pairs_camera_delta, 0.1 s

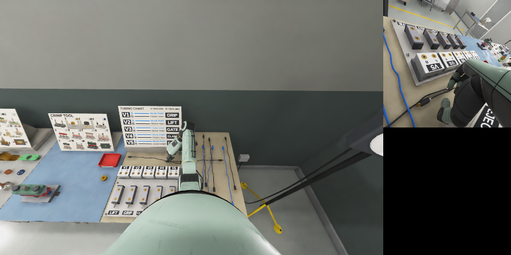R -109 208 934, 2 62 78, -84 43 -32, 16, tips 22 32 129, 23 81 130, 8 52 90, -13 48 80. Base. Head 0 49. Camera 903, 0 -66 -75

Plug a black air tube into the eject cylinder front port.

position x=+0 y=+13 z=+13 rotation rx=-2.5 ry=-3.1 rz=-2.0 grip=-1 thumb thumb_x=+0 thumb_y=-1 thumb_z=+1 index index_x=+0 index_y=+0 index_z=+0 middle middle_x=+0 middle_y=+0 middle_z=+0 ring ring_x=+0 ring_y=+0 ring_z=+0 | base forward=+0 left=+0 turn_left=+0.0
